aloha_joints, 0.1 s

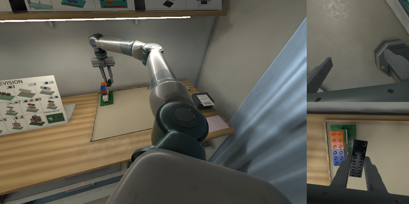R joints 98 69 -92 70 -89 96 -114, 592 -651 160, -1 1 -100, -91 -42 0, 31. L joints 142 63 -111 91 114 -115 29, 495 489 425, 0 0 -100, 0 -100 0, 128. Torso joints 626. Base. Head -72 41. Camera 80 -81 579, 22 -72 -66, -95 -30 0
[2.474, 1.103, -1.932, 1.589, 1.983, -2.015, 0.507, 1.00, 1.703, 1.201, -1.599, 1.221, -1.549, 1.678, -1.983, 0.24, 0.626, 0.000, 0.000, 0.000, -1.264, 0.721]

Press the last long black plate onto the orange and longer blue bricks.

[2.476, 1.104, -1.931, 1.590, 1.984, -2.016, 0.508, 1.00, 1.688, 1.084, -1.592, 1.067, -1.560, 1.666, -2.153, 0.00, 0.626, 0.000, 0.000, 0.000, -1.264, 0.721]
